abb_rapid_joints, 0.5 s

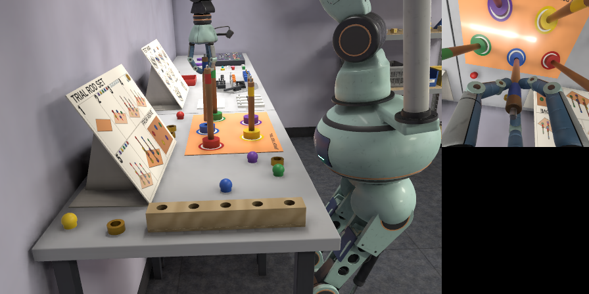R joints 31 19 102 5 52 -104, 405 -245 215, 1 0 -100, 34 94 0, 13, tips 0 -16 144, 13 7 143, -11 7 143. Torso joints 285. Base. Camera 347 1066 433, 1 -94 -35, -100 0 -4
MoveAbsJ [31.1,19.4,102.4,5.0,51.8,-104.3], vmax, fine, tool0;
g_MoveTo 12.9;
Set_thumb [0.0,-15.7,144.1];
Set_index [12.6,7.3,143.4];
Set_middle [-11.3,6.8,142.9];
Set_torso [284.7];
Set_base [0.0,0.0,0.0];

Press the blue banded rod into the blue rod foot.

MoveAbsJ [29.1,19.6,101.8,1.5,52.5,-100.2], vmax, fine, tool0;
g_MoveTo 0.0;
Set_thumb [0.0,5.7,131.6];
Set_index [-13.4,-8.1,123.3];
Set_middle [13.4,-7.4,124.2];
